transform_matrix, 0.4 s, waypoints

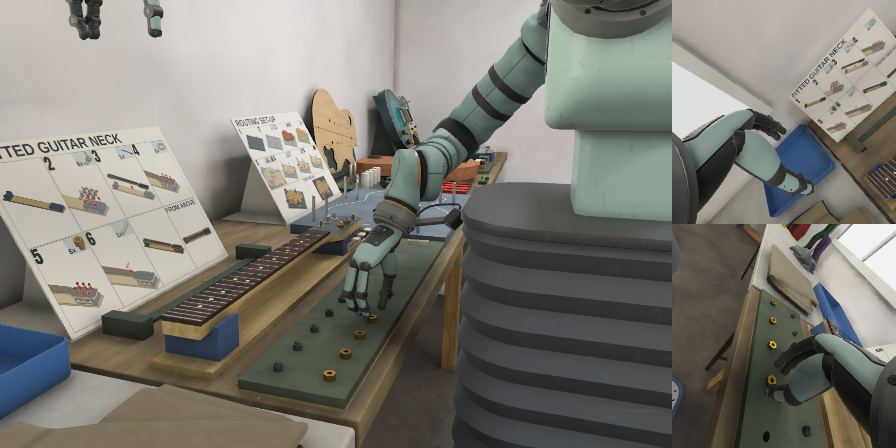R 279 47 25, 0 0 -100, 51 86 0, 23, tips 13 21 104, 20 57 105, 5 57 105. L 501 255 389, 0 0 -100, -100 0 0, 70, tips 12 2 105, 18 -80 105, 3 -81 105. Base. Camera 77 774 329, 32 -92 -24, -94 -33 0
right matrix: -0.862 0.507 0.001 0.279 0.507 0.862 0.004 0.047 0.001 0.003 -1.000 0.025; gripper: 0.023; thumb: 0.013 0.021 0.104; index: 0.020 0.057 0.105; middle: 0.005 0.057 0.105
left matrix: -0.003 -1.000 0.004 0.501 -1.000 0.003 -0.002 0.255 0.002 -0.004 -1.000 0.389; gripper: 0.070; thumb: 0.012 0.002 0.105; index: 0.018 -0.080 0.105; middle: 0.003 -0.081 0.105
base: 0.000 0.000 0.000

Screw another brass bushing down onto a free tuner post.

right matrix: -0.862 0.507 0.000 0.279 0.507 0.862 0.004 0.046 0.002 0.004 -1.000 0.022; gripper: 0.020; thumb: 0.013 0.024 0.104; index: 0.020 0.056 0.105; middle: 0.005 0.055 0.105
left index: 0.017 -0.080 0.105
